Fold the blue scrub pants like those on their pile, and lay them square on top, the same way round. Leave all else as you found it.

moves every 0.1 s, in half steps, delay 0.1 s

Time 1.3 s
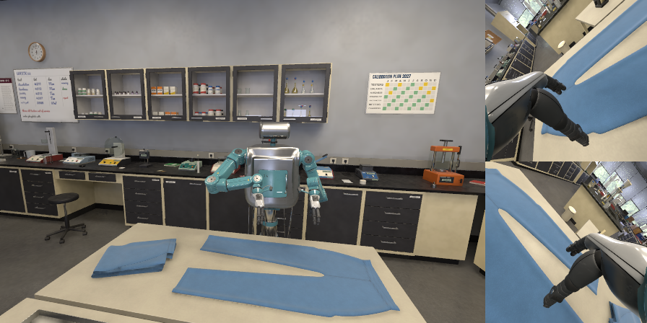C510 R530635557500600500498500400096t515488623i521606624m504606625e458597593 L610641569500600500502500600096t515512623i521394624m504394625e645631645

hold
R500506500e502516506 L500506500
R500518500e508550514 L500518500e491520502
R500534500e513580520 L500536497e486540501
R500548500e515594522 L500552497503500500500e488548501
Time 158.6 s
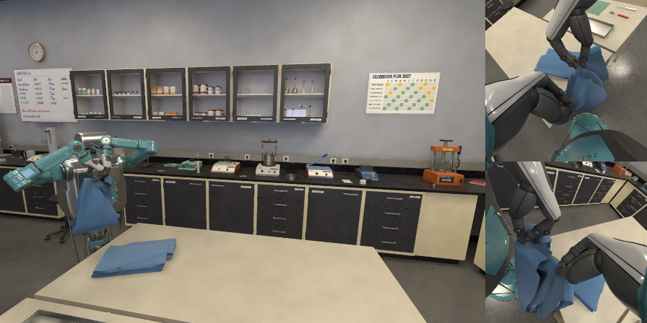C510 R286586572466593513585524546000t521538624i521553625m506546625e236573514 L276587598451587495420457542000t508458622i521455624m504442624e333549658

B507474536
B506478530
B505482524
B503487518
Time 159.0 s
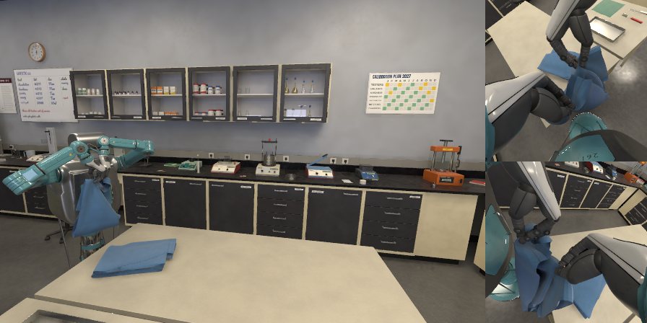C510 R290586568465593510580524554000t521538624i521553625m506546625e244573506 L278587592451587490416457534000t508458622i521455624m504442624e329549658

B502492512
hold
hold
hold
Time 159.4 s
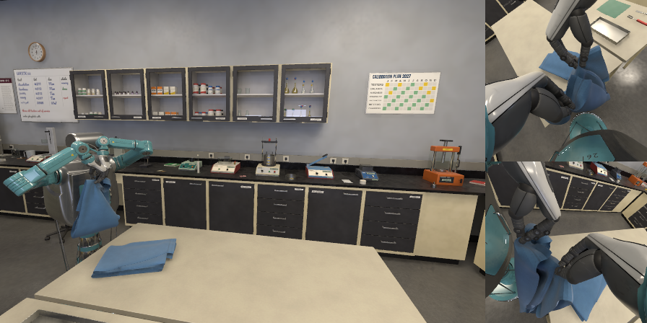C510 R292586567465593509578524557000t521538624i521553625m506546625e248573503 L279587590452587488415457530000t508458622i521455624m504442624e327549658

hold
hold
hold
B501496503
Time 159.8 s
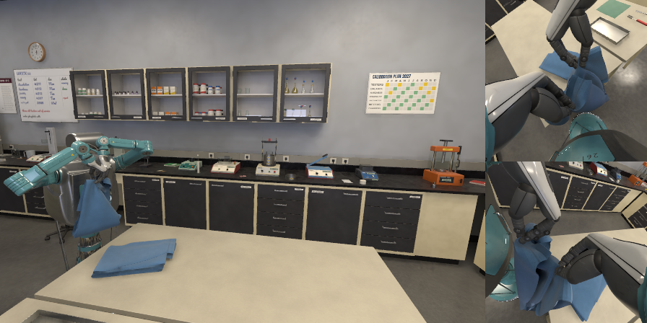C510 R292586567465593509578524557000t521538624i521553625m506546625e248573503 L279587591452587488415457531000t508458622i521455624m504442624e327549658

B503488511
B505477522
B508467532
R499500496 B511458540
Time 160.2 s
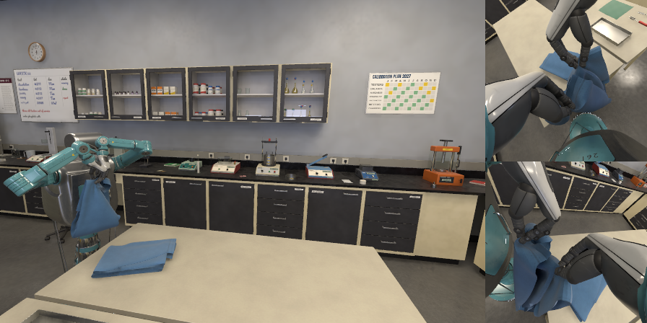C510 R293586563464593507576524561000t521538624i521553625m506546625e254573496 L279587587452587486414457527000t508458622i521455624m504442624e324549655

B513450547
B514444553
B516440557
B517438559
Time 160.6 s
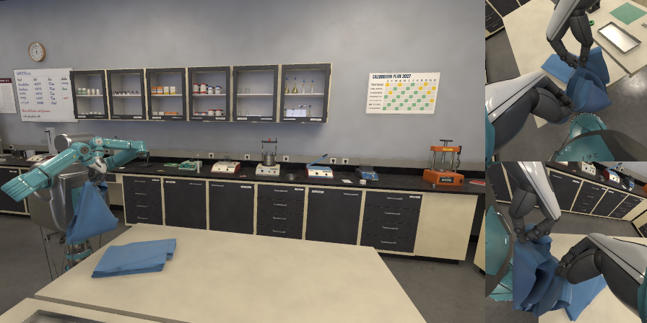C510 R299586551464593501566524571000t521538624i521553625m506545625e271573477 L282587572455587479411457513000t508458622i521455624m504442624e315549646

B517437560
B517438559
B516441556
B514446552
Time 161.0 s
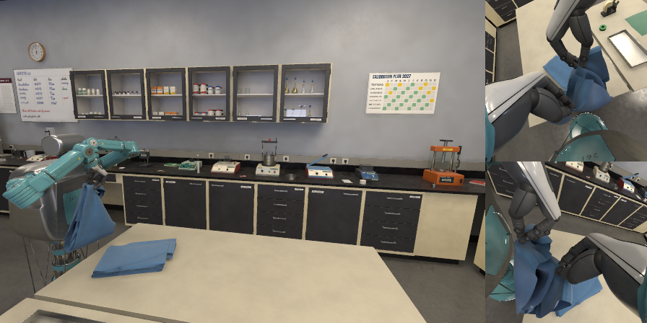C510 R308587538464593496553524581000t521538624i521553625m506545625e289573463 L288587556459587472410457499000t508458622i521455624m504442624e309549637

B512453546
B510461538
B508470529
B505480519
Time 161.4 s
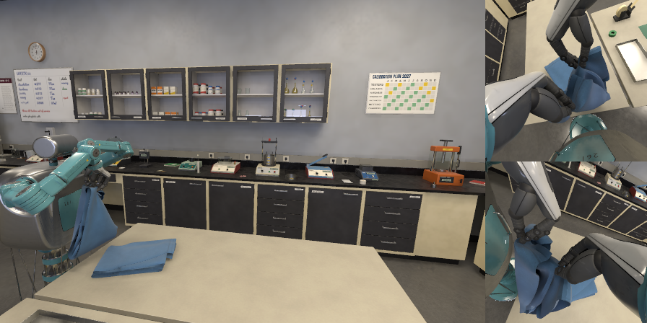C510 R317587529465593491541524588000t521538624i521553625m506545625e309573452 L295587544463587466411457486000t508458622i521455624m504442624e305549627

B502490509
hold
hold
hold
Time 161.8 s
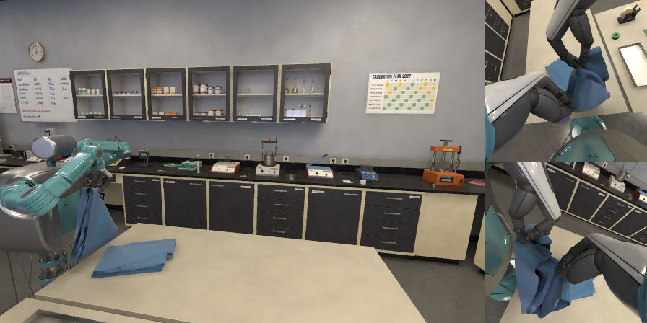C510 R320586527465593489538524589000t521538624i521553625m506545625e315573450 L297587541465587465411457483000t508458622i521455624m504442624e304549624

hold
hold
hold
hold
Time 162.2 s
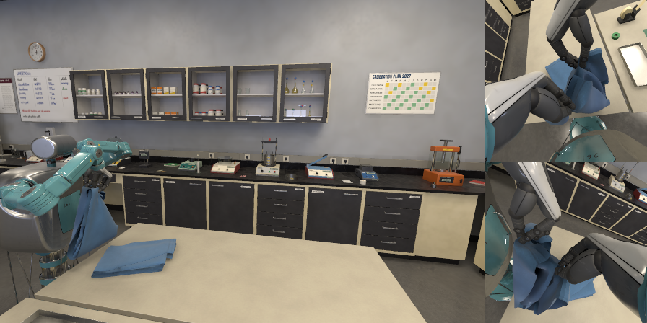C510 R320587527465593489538524589000t521538624i521553625m506545625e315573450 L297587541465587465411457483000t508458622i521455624m504442624e304549624

R500500500
hold
hold
hold
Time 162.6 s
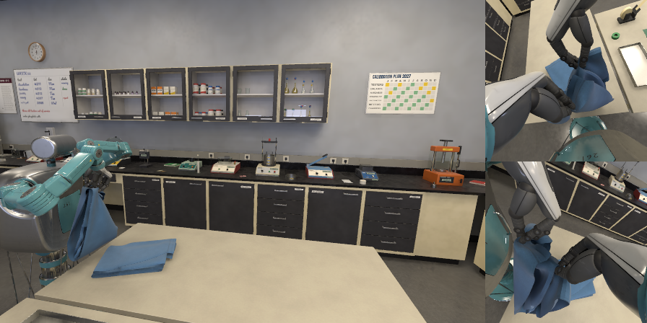C510 R320587527465593489538524589000t521538624i521553625m506545625e315573450 L297587541465587465411457483000t508458622i521455624m504442624e304549624

hold
hold
hold
hold
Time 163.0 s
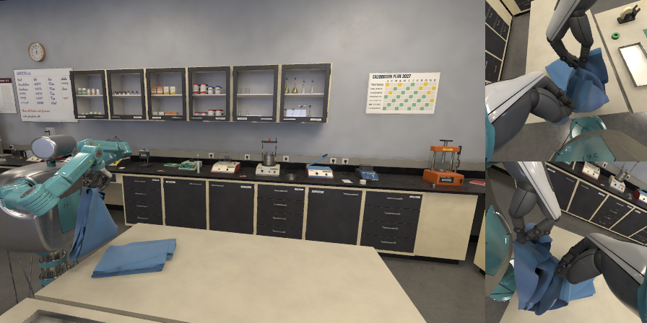C510 R320587527465593489538524589000t521538624i521553625m506545625e315573450 L297587541465587465411457483000t508458622i521455624m504442624e304549624

hold
hold
hold
hold
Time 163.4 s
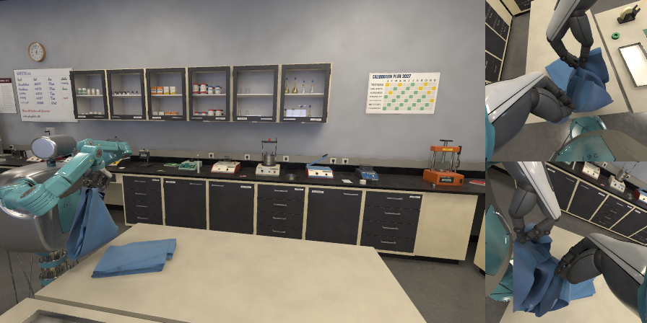C510 R320587527465593489538524589000t521538624i521553625m506545625e315573450 L297587541465587465411457483000t508458622i521455624m504442624e304549624

hold
hold
hold
hold
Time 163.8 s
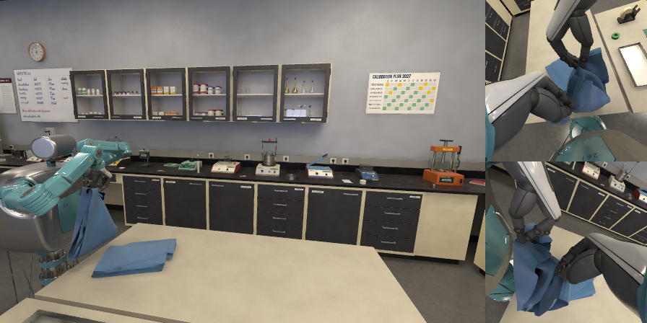C510 R320587527465593489538524589000t521538624i521553625m506545625e315573450 L297587541465587465411457483000t508458622i521455624m504442624e304549624

hold
hold
hold
hold
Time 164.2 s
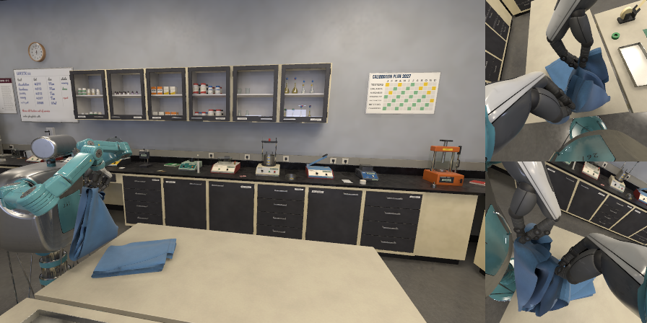C510 R320587527465593489538524589000t521538624i521553625m506545624e315573450 L297587541465587465411457483000t508458622i521455624m504442624e304549624

hold
hold
hold
hold
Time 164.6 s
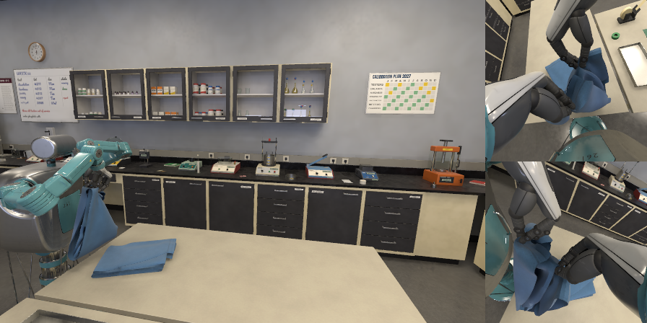C510 R320587527465593489538524589000t521538624i521553625m506545624e315573450 L297587541465587465411457483000t508458622i521455624m504442624e304549624

hold
hold
hold
hold
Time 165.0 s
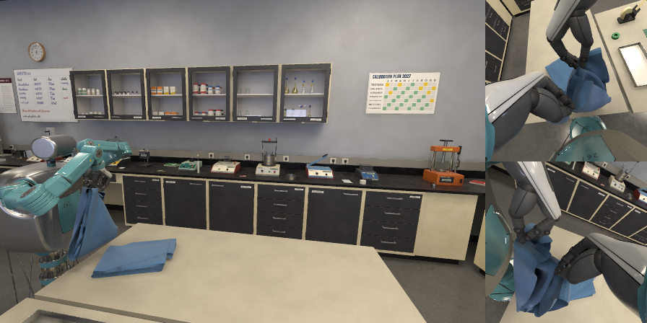C510 R320587527465593489538524589000t521538624i521553625m506545624e315573450 L297587541465587465411457483000t508458622i521455624m504442624e304549624

hold
hold
hold
hold
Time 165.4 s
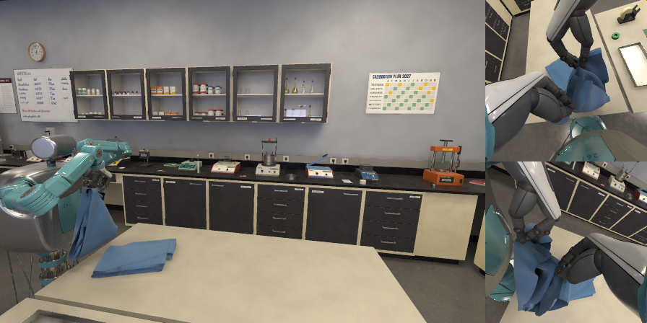C510 R320587527465593489538524589000t521538624i521553625m506545624e315573450 L297587541465587465411457483000t508458622i521455624m504442624e304549624

hold
hold
hold
hold
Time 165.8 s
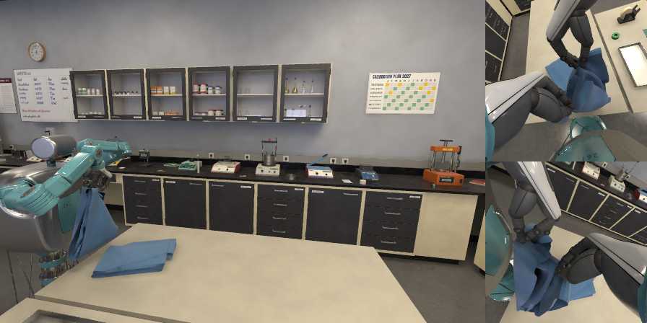C510 R320587527465593489538524589000t521538624i521553625m506545624e315573450 L297587541465587465411457483000t508458622i521455624m504442624e304549624

hold
hold
hold
hold
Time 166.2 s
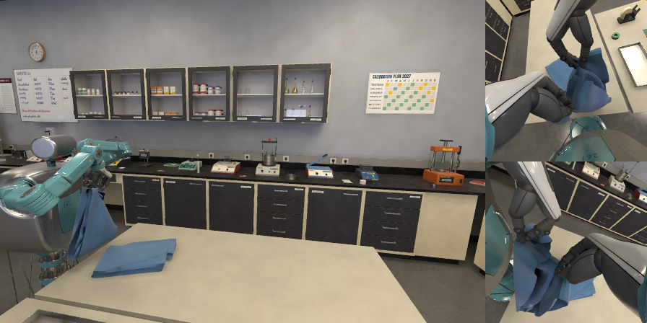C510 R320587527465593489538524589000t521538624i521553625m506545624e315573450 L297587541465587465411457483000t508458622i521455624m504442624e304549624

hold
hold
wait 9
R501498502500498500500 L500500500500498500500
R504500502500494500500 L502502499500494500500
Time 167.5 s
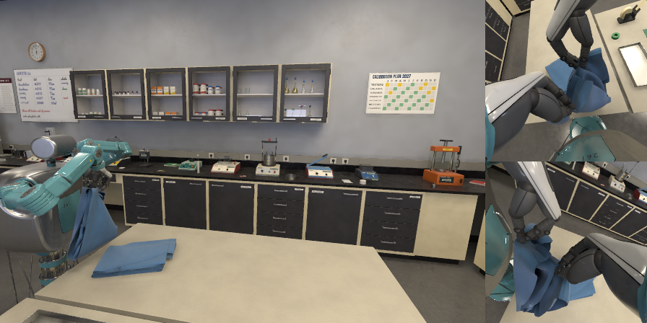C510 R320587527465593489538524589000t521538624i521553625m506545624e315573450 L297587541465587465411457482000t508458622i521455624m504442624e304549624

R507502505500492500500 L503502498500492500500
R508502507500490500500 L503502498498490501500
R508502507500488500500 L503502498498488501500
R509504505500488500500 L505504496500488503500
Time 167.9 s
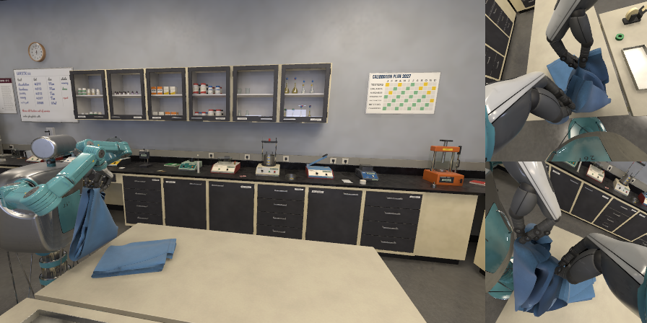C510 R322587528466593487531524592000t521538624i521553625m506545624e316573452 L298587540467586462413456476000t508458622i521455624m504442624e304549623

R511504507500486500500 L503504495500486503500
R512504509500486500500 L503504495500484503500
R512504509500486500500 L505504496498484501500
R510504510500484500500 L506504495498484501500
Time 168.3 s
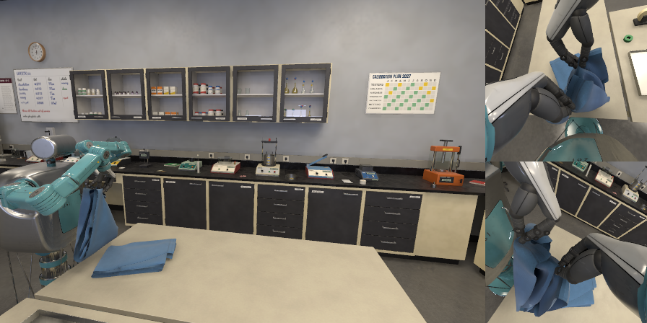C510 R324588530468593484522524595000t521538624i521553625m506545624e318575455 L299588539470586458417455467000t508458622i521455624m504442624e304548622

R510504510499484498500 L506506495498484501500
R510504510499484498500 L506506495501484502500
R511504507500484500500 L506504495501484502500
R509504508500484500500 L505502493498484501500
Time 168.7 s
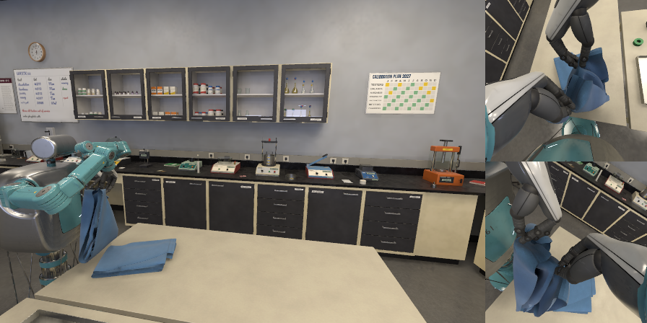C510 R326589531470593480510524597000t521538624i521553625m506545624e320575460 L300590538474585455422454458000t508458622i521455624m504442624e303547620

R509502508500486500500 L505504493498484501500
R509502508498488501500 L506504495498486501500
R508502507500488500500 L505502496498488501500
R507502505500488500500 L505502496498490501500
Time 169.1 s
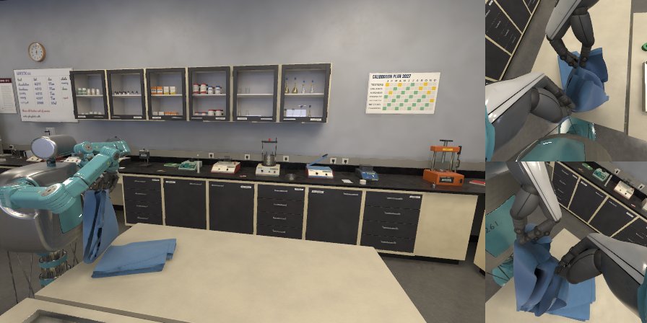C510 R328590533472593477501524597000t521538624i521553625m506544624e322576463 L302590537478585451427453451000t508458622i521455624m504442624e303547618

R504502505499492498500 L503502498501492502500
R504500505499494498500 L503502498501494502500
L502500499500496500500
hold
